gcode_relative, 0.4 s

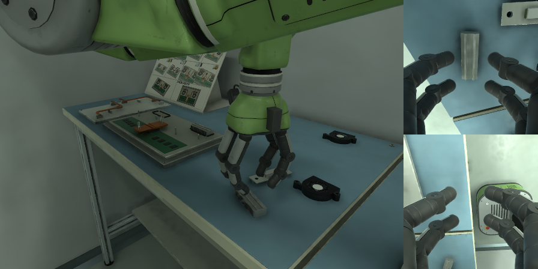R 252 -528 106, 0 0 -100, -100 5 0, 29, tips 18 -23 147, 18 23 147, -18 23 147, -18 -23 147. L 343 -267 46, 1 1 -100, 94 -35 0, 35, tips 18 26 147, 18 -26 147, -18 -26 147, -18 25 146. Base. Camera 36 -497 283, 59 70 -39, 76 -65 -1

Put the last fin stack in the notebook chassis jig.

T1 G91 G1 X-0.1 Y2.0 Z0.8 A0.0 B0.0 C0.0 S29.4
T2 G91 G1 X0.2 Y1.6 Z0.2 A0.0 B0.0 C0.0 S35.4
